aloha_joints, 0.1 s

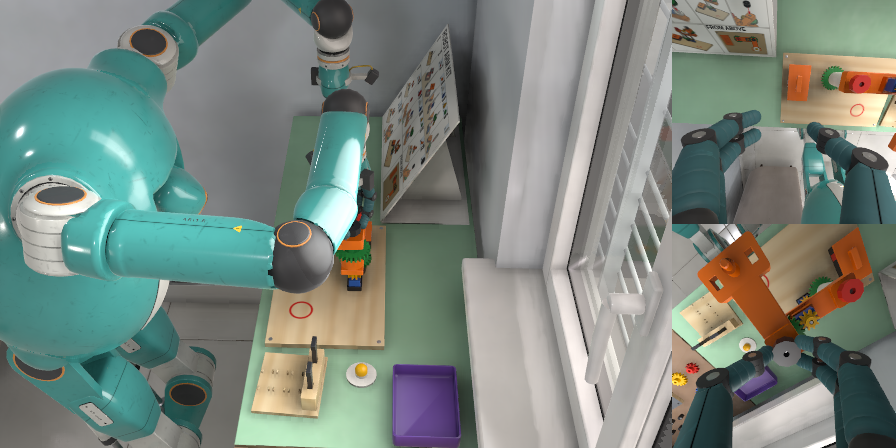R joints 104 35 -67 100 90 -94 27, 438 20 228, 2 3 -100, 51 86 4, 21, tips 0 -19 144, 12 20 146, -12 20 146. L joints 91 87 -59 124 -78 92 -30, 398 270 261, 0 0 -100, 0 -100 0, 50, tips 0 34 145, 12 -33 146, -12 -33 146. Torso joints 439. Base. Camera 494 -1020 1114, -6 76 -65, 100 6 -3
[1.586, 1.517, -1.026, 2.165, -1.354, 1.605, -0.528, 0.40, 0.000, 0.034, 0.145, 0.012, -0.033, 0.146, -0.012, -0.033, 0.146, 1.809, 0.615, -1.164, 1.739, 1.567, -1.643, 0.468, 0.17, 0.000, -0.019, 0.144, 0.012, 0.020, 0.146, -0.012, 0.020, 0.146, 0.439, 0.000, 0.000, 0.000]

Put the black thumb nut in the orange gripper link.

[1.590, 1.519, -1.023, 2.167, -1.352, 1.608, -0.526, 0.40, 0.000, 0.035, 0.145, 0.012, -0.033, 0.146, -0.012, -0.034, 0.147, 1.818, 0.609, -1.168, 1.749, 1.559, -1.654, 0.974, 0.05, 0.000, 0.004, 0.133, 0.012, -0.001, 0.138, -0.012, 0.000, 0.138, 0.438, 0.000, 0.000, 0.000]
